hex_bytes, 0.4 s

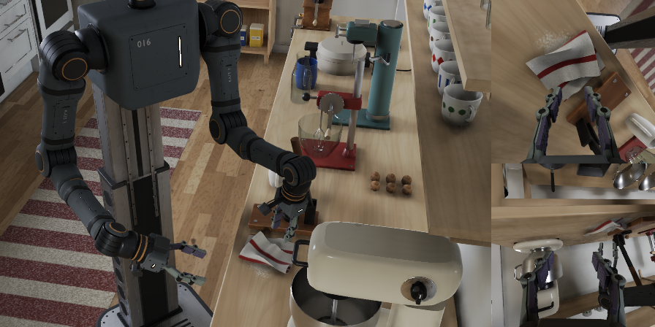R -100 1073 1087, 87 48 11, -3 -18 98, 70. L 115 1094 1254, -13 98 16, -57 -21 79, 42. Camera 2078, 1 57 82, 100 -1 0

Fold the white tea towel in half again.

80080080080080080057F85B8198908CC8CB3BC9B9
